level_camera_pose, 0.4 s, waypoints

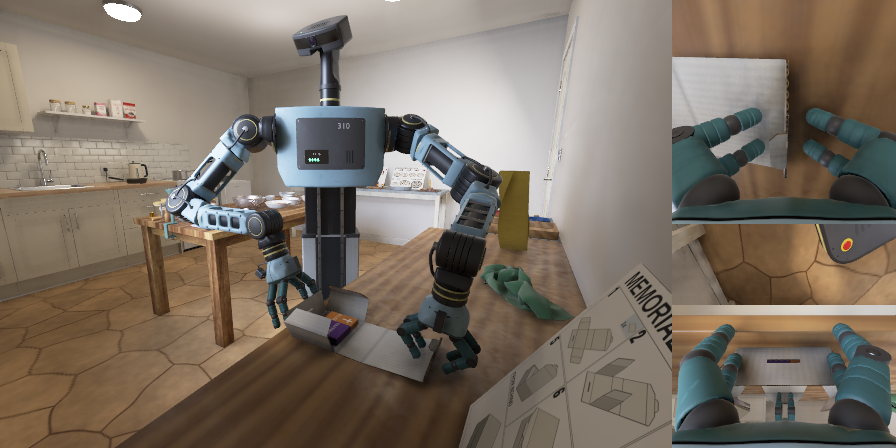R -91 354 662, 36 90 -22, 52 0 85, 102, tips 19 -59 131, 19 59 131, -19 59 131, -19 -59 131. L 179 372 498, -12 99 8, 85 15 -51, 39, tips 19 27 112, 19 -28 112, -19 -27 112, -19 28 112. Base. Camera 377, 0 21 98, 100 0 0
R477588415536590478552500585102t500500500i500500500m500500500r500500500 L545593374488599508585515449039t500500500i500500500m500500500r500500500 B500500500

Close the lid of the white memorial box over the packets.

R477588415537590478552500585102m500500501 L545594374488599508585514449034t500497498i500503498m500503498r500497498
